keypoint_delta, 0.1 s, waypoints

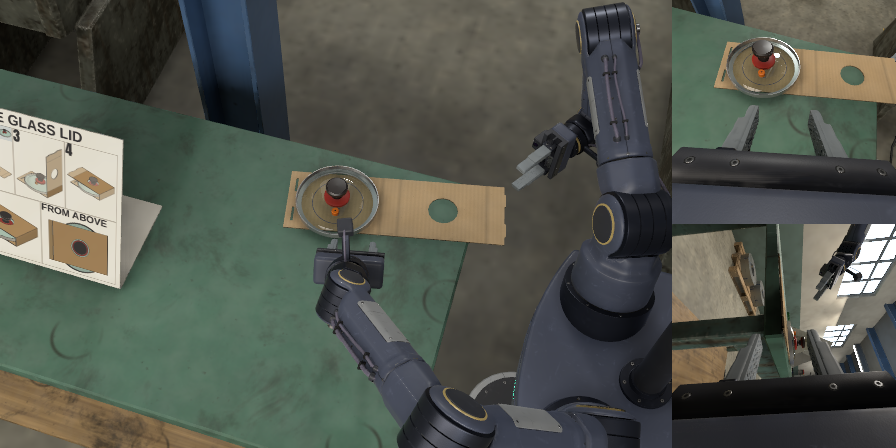R 350 1392 979, -78 0 -63, 0 -100 0, 50. L 12 1269 743, 8 64 77, 100 0 -10, 55. Camera 1394, -1 85 53, 100 1 0

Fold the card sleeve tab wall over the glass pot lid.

R498499498501496500499508499 L501500501499502500499501500
